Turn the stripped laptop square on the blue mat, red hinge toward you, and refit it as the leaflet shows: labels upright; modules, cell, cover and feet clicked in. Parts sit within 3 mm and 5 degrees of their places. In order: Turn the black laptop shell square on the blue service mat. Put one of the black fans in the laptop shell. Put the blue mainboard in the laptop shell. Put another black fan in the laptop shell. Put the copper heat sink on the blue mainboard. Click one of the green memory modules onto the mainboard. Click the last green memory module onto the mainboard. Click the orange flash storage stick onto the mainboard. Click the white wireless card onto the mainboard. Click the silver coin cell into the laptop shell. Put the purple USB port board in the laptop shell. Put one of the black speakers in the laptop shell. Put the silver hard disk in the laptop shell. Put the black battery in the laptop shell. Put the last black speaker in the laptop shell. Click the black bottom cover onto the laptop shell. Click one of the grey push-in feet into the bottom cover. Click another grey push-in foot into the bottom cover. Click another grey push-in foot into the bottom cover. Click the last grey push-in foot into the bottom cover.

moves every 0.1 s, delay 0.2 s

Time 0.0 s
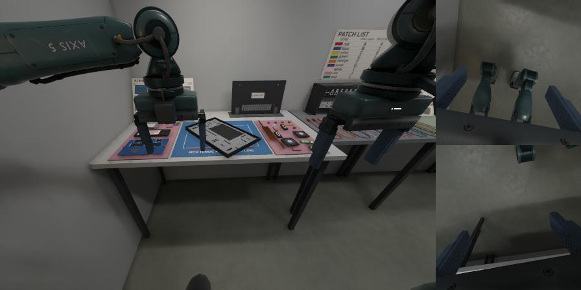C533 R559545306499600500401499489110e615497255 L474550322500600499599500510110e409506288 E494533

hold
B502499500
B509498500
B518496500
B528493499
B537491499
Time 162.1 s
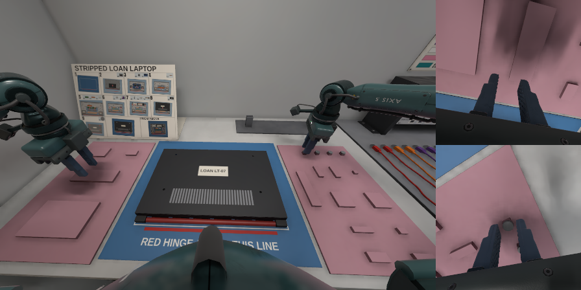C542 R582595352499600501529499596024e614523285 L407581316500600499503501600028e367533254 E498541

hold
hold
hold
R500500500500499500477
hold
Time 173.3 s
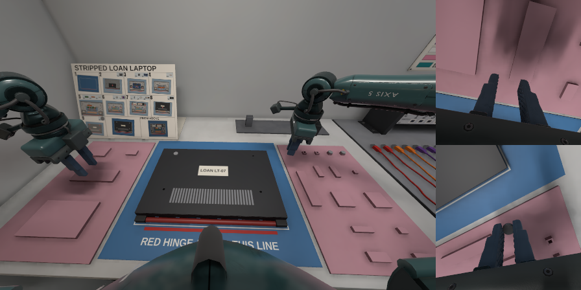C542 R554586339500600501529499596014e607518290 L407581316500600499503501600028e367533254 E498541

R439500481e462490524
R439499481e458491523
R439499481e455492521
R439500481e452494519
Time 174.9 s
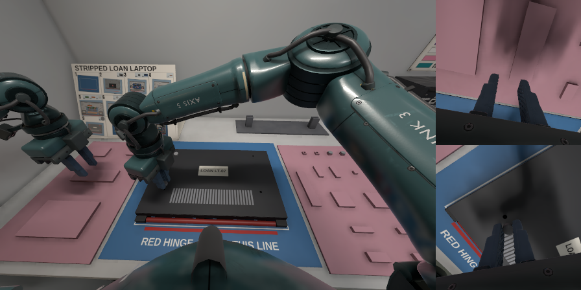C542 R460587309500600500529500596014e533514306 L407581316500600499503501600028e367533254 E498541

hold
hold
R500502501
R500504501
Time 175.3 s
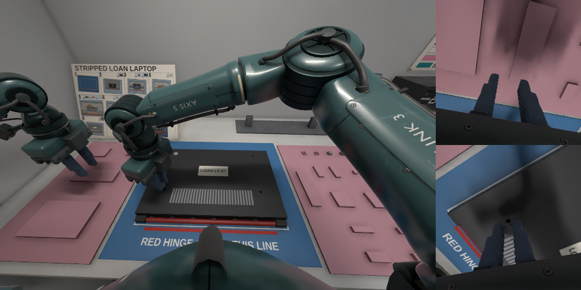C542 R459588309499600500529500596014e532514306 L407581316500600499504501600028e367533254 E498541

R500508500
R500511500
R500511500
R500508500
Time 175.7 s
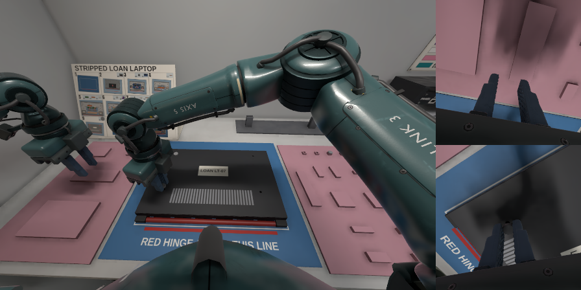C542 R459590309499600500529500596014e532515307 L407581316500600499503501600028e367533254 E498541

R500507500
R500507500
R500509500
R500511500499499500500
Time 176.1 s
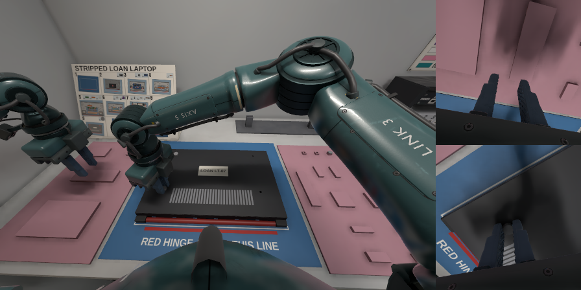C541 R459593309499600500529500596014e531517307 L407581316500600499503501600028e367533254 E498541

hold
R501511501500500500500
hold
hold
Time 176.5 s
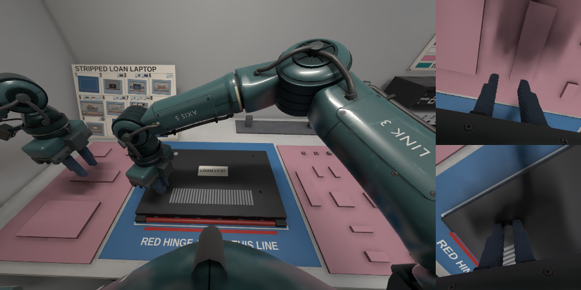C541 R458593309498600499529501596014e531517308 L407581316500600499503501600028e367533254 E498541

hold
R501505501
R501501501500500499510
R501500501500500499505
hold
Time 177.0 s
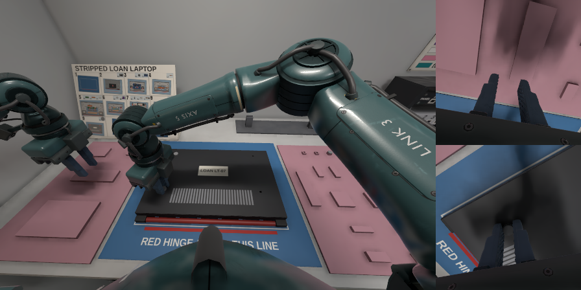C541 R458593309498600500529501596015e531517307 L407581316500600499503501600028e367533254 E498541

hold
hold
hold
R502487500
R508475502
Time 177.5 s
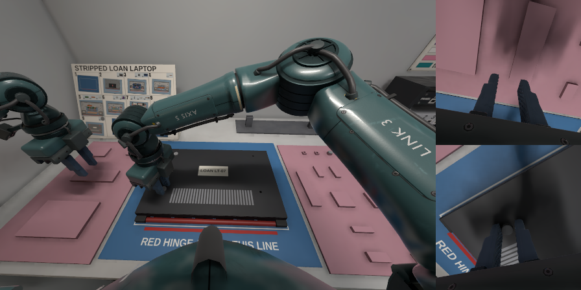C542 R459593309499600500529501596020e531517307 L407581316500600499503501600028e367533254 E498541

R526478508
R546488513
R557497516
R559500517
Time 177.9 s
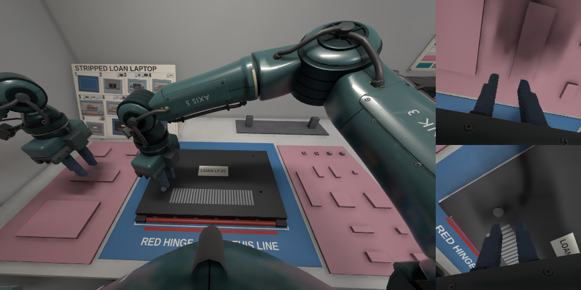C541 R466586311499600500529500596020e537513307 L407581316500600499503501600028e367533254 E498541

R560502517e556496498
R560502517e555498494
R560502517e554501491
R561502517e554504488
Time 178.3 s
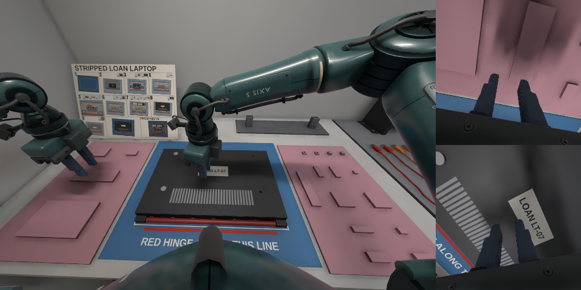C542 R492585318499600500529500596020e561511309 L407581316500600499504501600028e367533254 E498541

R560502517e551505484
R560502517500500500503e548507481
R560502517
R559501517
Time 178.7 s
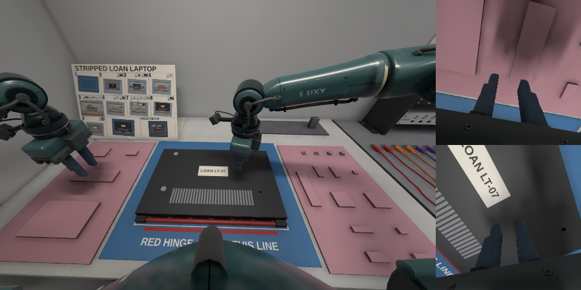C542 R518586326498600500529500596020e585512303 L407581316500600499503501600028e367533254 E498541

R560501517
R560502517
R560502517e528509476
R560502517e524508477
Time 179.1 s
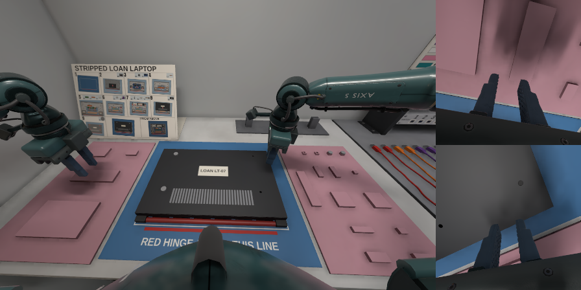C542 R543587333498600500529500596023e604517293 L407581316500600499503501600028e367533254 E498541

R559501517500500499500e521509479
R560502517e518510481
R560502517e514509484
R560501517e511508487
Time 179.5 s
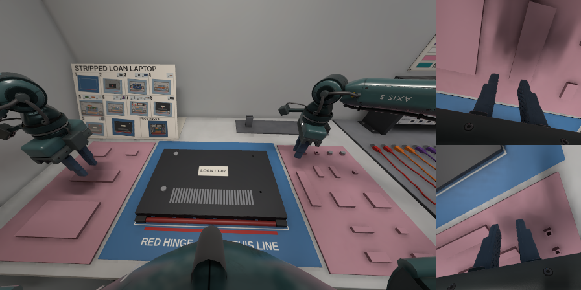C542 R569588341498600500529500596023e615521283 L407581316500600499503501600028e367533254 E498541

R559501517e508508491
R555502516500500499503e504506496
R544502513e501503499
R530501508
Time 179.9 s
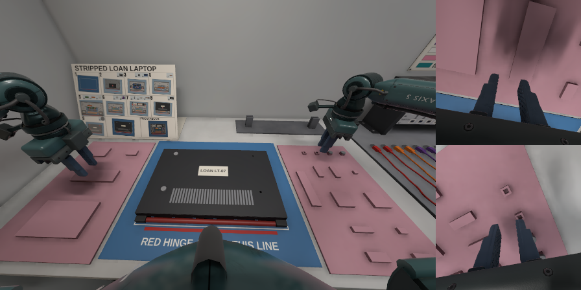C542 R595588348499600500529500596023e620525277 L407581316500600499503501600028e367533254 E498541

R515500505
hold
R501499501
hold
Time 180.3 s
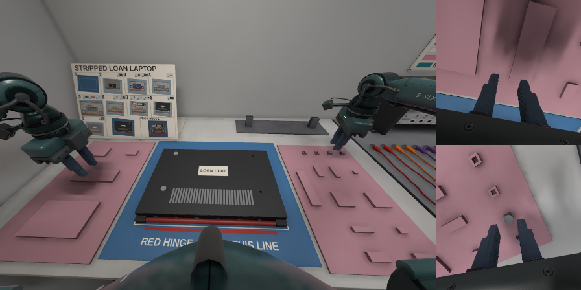C542 R606588351499600500529500596026e620526277 L407581316500600499503501600028e367533254 E498541

R500500500
hold
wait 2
R500509500
R499518500500501501500
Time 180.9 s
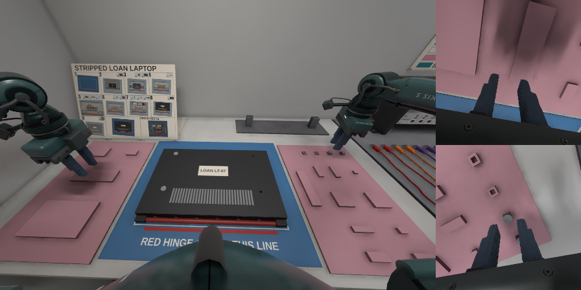C542 R606588351500600501529500596026e620526277 L407581316500600499503501600028e367533254 E498541

R499519500
R500515501
R500509500
R500504500
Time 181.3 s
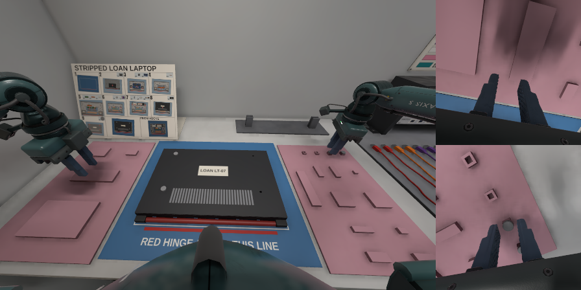C542 R606595351499600500529500596026e620528278 L407581316500600499504501600028e367533254 E498541

hold
hold
R500500500500500500475
hold
hold
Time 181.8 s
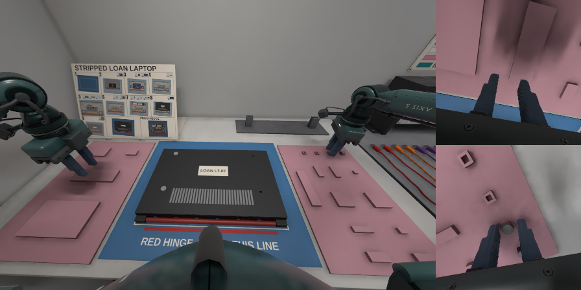C542 R606596351499600501529500596026e620528278 L407581316500600499503501600028e367533254 E498541

hold
hold
hold
R498485500
R491472500
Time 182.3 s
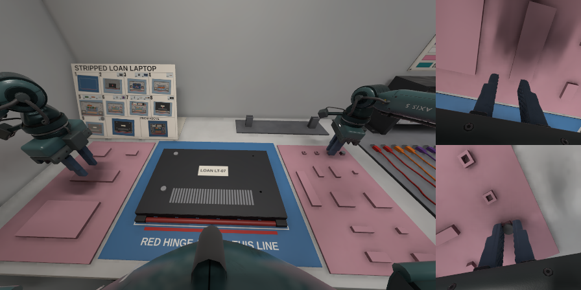C542 R606596351499600500529500596014e620528278 L407581316500600499503501600028e367533254 E498541

R470474497
R449485495e493489507
R438494494e488487513
R435497493
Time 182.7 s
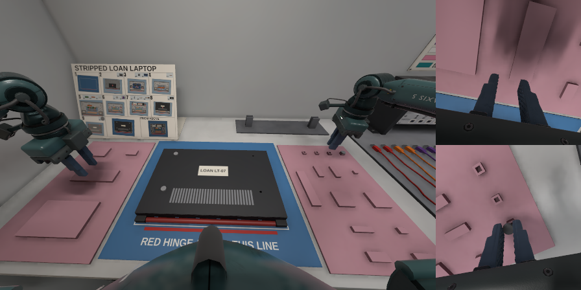C541 R600588351499600501530500596014e620526278 L407581316500600499503501600028e367533254 E498541

R435499492
R434500493
R434500493
R434499493e469489526
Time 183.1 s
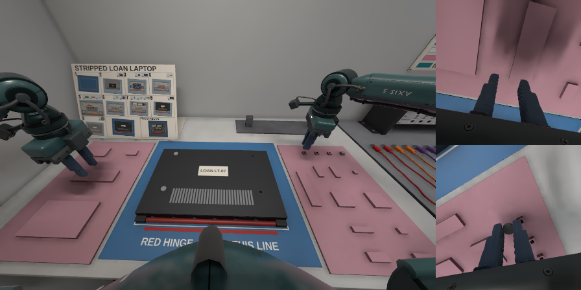C542 R569586347499600501529500596014e611520288 L407581316500600499503501600028e367533254 E498541

R435499493e465488525
R439500494e464492524
R453503495e471496518
R470505497
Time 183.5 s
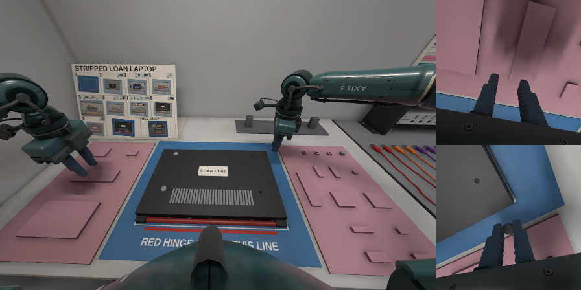C542 R545586345499600500530500596014e601517296 L407581316500600499503501600028e367533254 E498541

R486505499
hold
R501501500
hold
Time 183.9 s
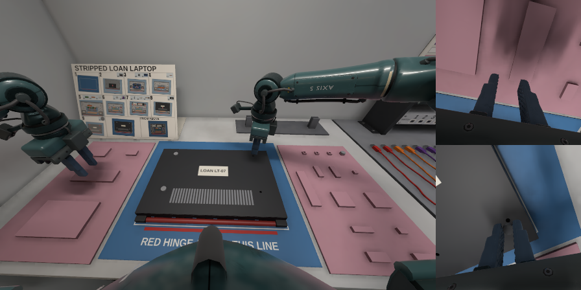C542 R530588343499600500529500596014e591516302 L407581316500600499503501600028e367533254 E498541

hold
R500500500
hold
R500502500500499500500
R499504500
R499508500
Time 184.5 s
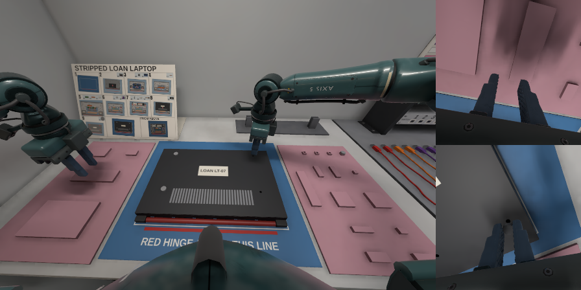C542 R530588343498600500529500596014e591516302 L407581316500600499503501600028e367533254 E498541

R500510500
R500510500
R500508501
R500506500
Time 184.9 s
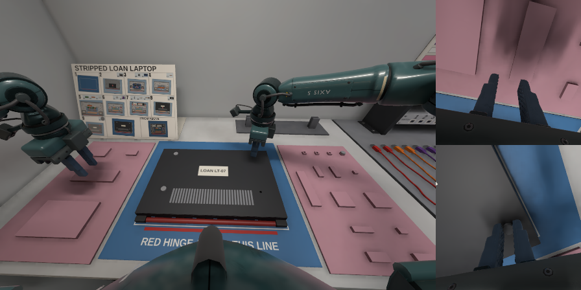C542 R530591343499600500529501596014e591518302 L407581316500600499503501600028e367533254 E498541

R500506500
R500509500
R500511500500500500500
hold
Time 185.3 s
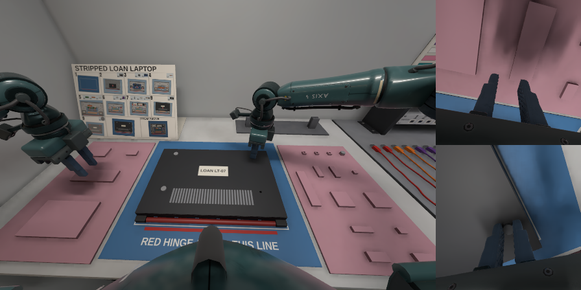C541 R530593343498600500529500596014e591519303 L407581316500600499503501600028e367533254 E498541

hold
R501511500
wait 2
R500505500
R500501500500500499510
R500500500500500500505
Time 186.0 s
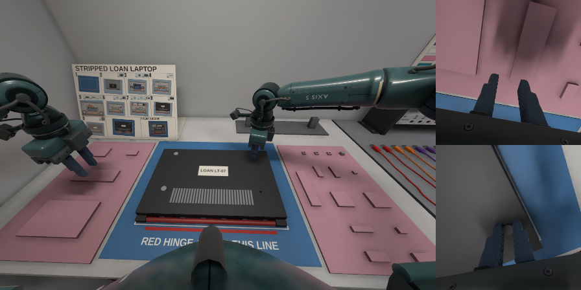C541 R530593343498600501529500596014e591519303 L407581316500600499503501600028e367533254 E498541

hold
R500499500500500500500
hold
hold
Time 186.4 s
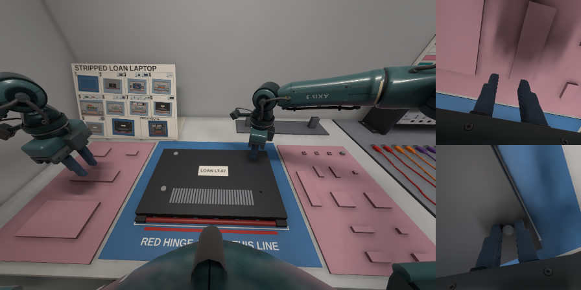C542 R530593343498600501529500596019e591519303 L407581316500600499503501600028e367533254 E498541

hold
hold
R503487500
R510475501
R529479503
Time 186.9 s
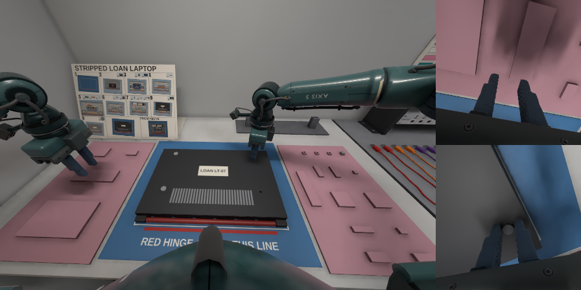C542 R530593343499600500529500596019e591519303 L407581316500600499503501600028e367533254 E498541

R549491504e531499479
R561499505
R562502505500500500503
R564503506
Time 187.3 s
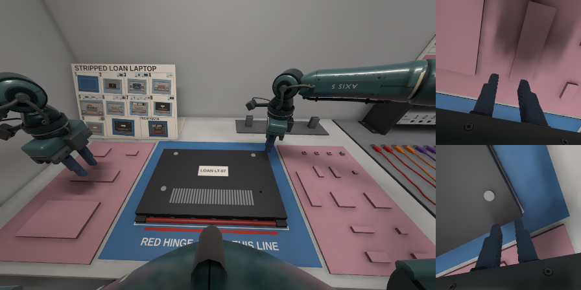C542 R545585344499600501529500596019e599516297 L407581316500600499504501600028e367533254 E498541

R564503506
R563503505e522508477
R562503505e518508480
R563502506e515508482
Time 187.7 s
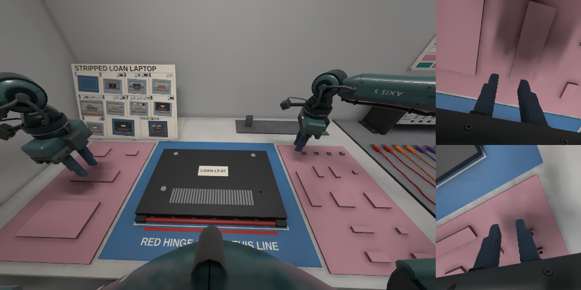C542 R572587347498600501529500596022e613521286 L407581316500600499503501600028e367533254 E498541

R563503506500500499503e512508485
R563503505e509507489
R559503504
R547503504
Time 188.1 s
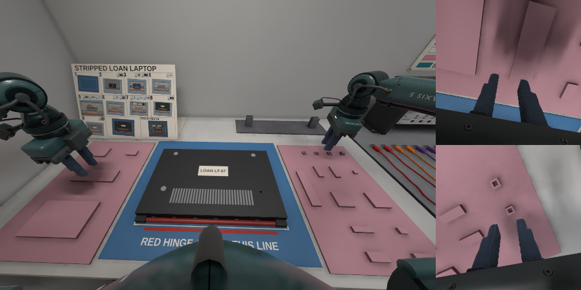C542 R602588350499600501528499596025e621525276 L407581316500600499503501600028e367533254 E498541

R531501503
R516500502
R506500501
R501501501
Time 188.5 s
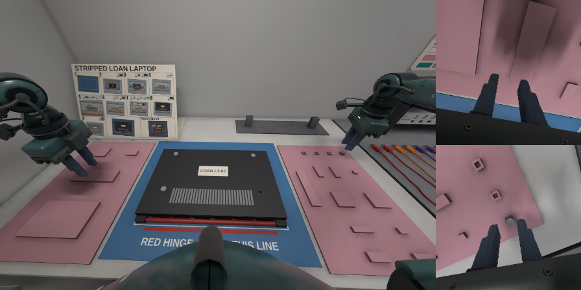C542 R617588351499600501529499596025e622527275 L407581316500600499503501600028e367533254 E498541

hold
R500500500
hold
R500501500499501500500
R499509500
R499517499
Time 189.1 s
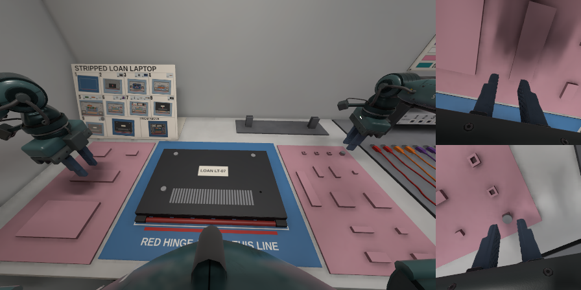C542 R618589351499600501528499596025e622527275 L407581316500600499503501600028e367533254 E498541

R500518499
R500515500
R500509501
R500504500
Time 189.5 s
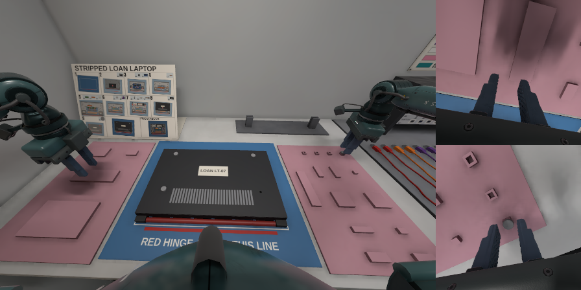C542 R618594351499600500529500596025e622529276 L407581316500600499503501600028e367533254 E498541

hold
hold
R500500500500500500475
hold
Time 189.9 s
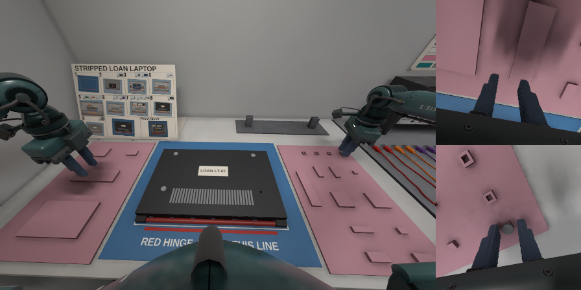C542 R618597351499600500529500596025e622530276 L407581316500600499503501600028e367533254 E498541

hold
hold
hold
hold
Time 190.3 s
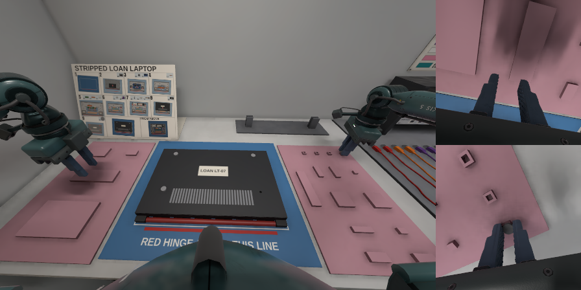C542 R618597351499600500529500596014e622530276 L407581316500600499503501600028e367533254 E498541

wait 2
R498485499
R493473497
R476474488
R458485479e506492486
R447493474
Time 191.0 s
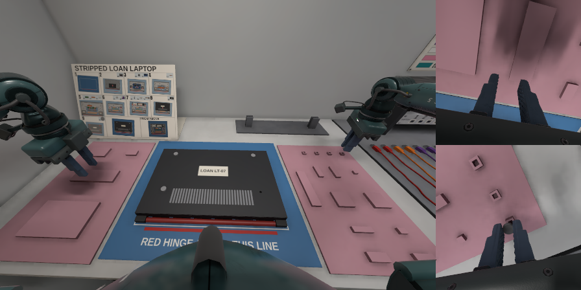C542 R615589350499600501529500596014e622528275 L407581316500600499503501600028e367533254 E498541

R444497473
R443500472
R443500472
R442500472e495493507
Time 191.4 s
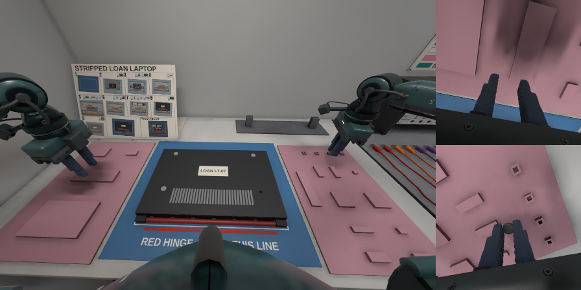C542 R593586339500600501529499596014e624526270 L407581316500600499503501600028e367533254 E498541

R442500472e492489511
R443500472e488488516
R443500472e485487520
R442500472e480485525
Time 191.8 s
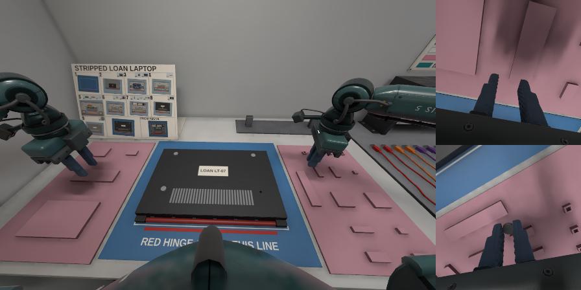C542 R569586327500600500529500596014e622523273 L407581316500600499503501600028e367533254 E498541

R442500472e475484528
R443500472e469484530
R446500473e465485530
R459503479e470489524
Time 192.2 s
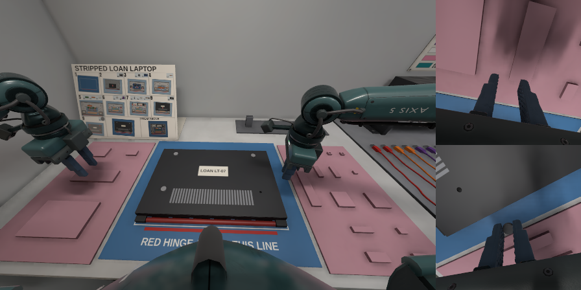C542 R545586315500600500529500596014e614517283 L407581316500600499503501600028e367533254 E498541

R473506487500500501500
R487506494
hold
hold
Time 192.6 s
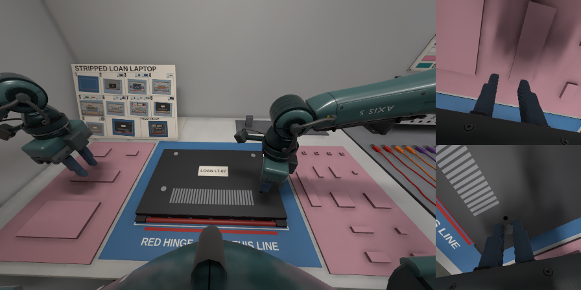C542 R529588307500600500529500596014e601512293 L407581316500600499503501600028e367533254 E498541

hold
R499502501
R499504501
R499508500
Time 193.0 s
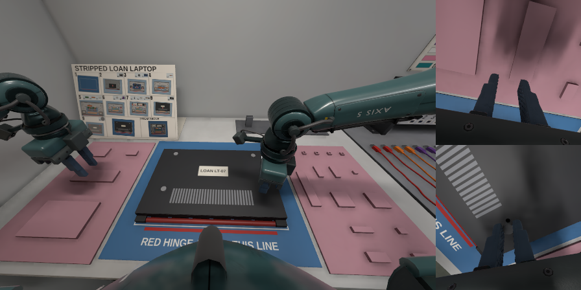C542 R529588307499600500529500596014e601513294 L407581316500600499504501600028e367533254 E498541

R500510500500499500500
R500510500
R500508500
R500507500
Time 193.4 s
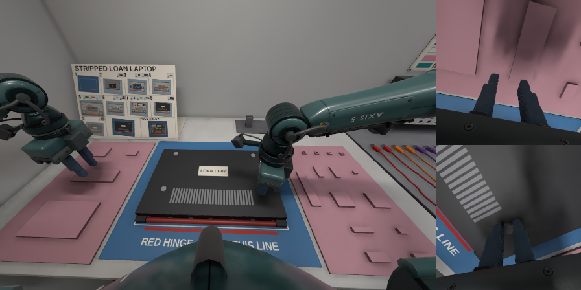C542 R529592307499600500528500596014e600514295 L407581316500600499503501600028e367533254 E498541

R501507501
R501509501
R501511501
hold
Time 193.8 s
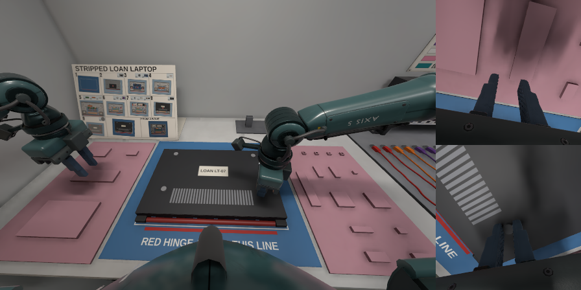C541 R529593307499600500528500596014e600515296 L407581316500600499503501600028e367533254 E498541

R501510501
R501510501
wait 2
R501505501
R501501501500501500510
R501500501500500500505
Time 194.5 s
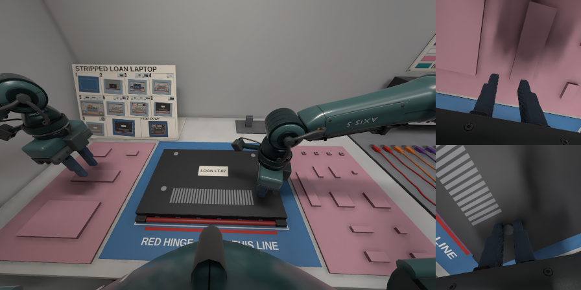C541 R529594307499600500528500596015e600516296 L407581316500600499503501600028e367533254 E498541

hold
hold
hold
hold
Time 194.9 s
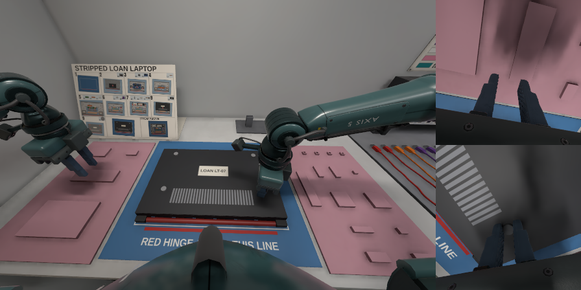C542 R529593307499600500528500596015e600515296 L407581316500600499503501600028e367533254 E498541

R500500500
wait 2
R503486500
R509472500500499500509
R529473500500496500500e528494472
